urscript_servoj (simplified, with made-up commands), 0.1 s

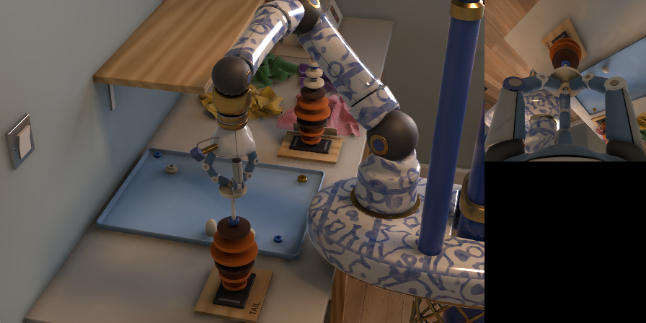R joints 24 47 100 110 -46 83 146, 341 256 292, 0 1 -100, 50 -87 -1, 16, tips 0 -16 132, 14 8 132, -14 7 131. Torso joints 520. Base. Camera -99 1492 1184, 27 -80 -54, -95 -32 -1
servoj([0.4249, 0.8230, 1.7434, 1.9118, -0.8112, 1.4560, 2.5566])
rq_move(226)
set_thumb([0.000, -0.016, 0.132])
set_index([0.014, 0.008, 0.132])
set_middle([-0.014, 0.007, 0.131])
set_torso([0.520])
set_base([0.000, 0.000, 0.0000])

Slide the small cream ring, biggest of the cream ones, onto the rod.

servoj([0.4238, 0.8258, 1.7329, 1.9233, -0.8175, 1.4406, 2.5597])
rq_move(253)
set_thumb([0.000, -0.012, 0.129])
set_index([0.007, 0.003, 0.127])
set_middle([-0.007, 0.004, 0.128])
set_base([0.000, 0.000, 0.0001])
